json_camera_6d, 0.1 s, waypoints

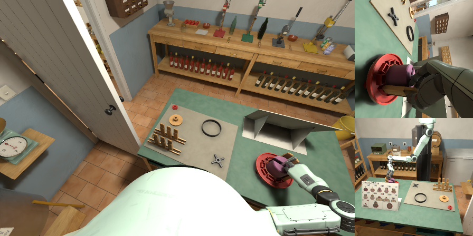R 611 284 711, 57 15 81, -50 -72 48, 20, tips 19 37 149, 31 78 150, 8 75 150, -13 48 78. Base. Camera 895, 0 -60 -80
{"arm": {"position": [0.611, 0.284, 0.711], "rotation": [-0.655, 0.678, 0.334, -0.499, -0.720, 0.483], "gripper": 0.020, "thumb": [0.019, 0.037, 0.149], "index": [0.031, 0.078, 0.150], "middle": [0.008, 0.075, 0.150], "ring": [-0.013, 0.048, 0.078]}, "base": [0.000, 0.000, 0.000]}

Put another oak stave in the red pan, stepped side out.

{"arm": {"position": [0.608, 0.272, 0.694], "rotation": [-0.651, 0.680, 0.336, -0.499, -0.718, 0.485], "gripper": 0.019, "thumb": [0.020, 0.037, 0.149], "index": [0.030, 0.075, 0.150], "middle": [0.009, 0.075, 0.150], "ring": [-0.013, 0.048, 0.080]}, "base": [0.001, 0.000, 0.000]}
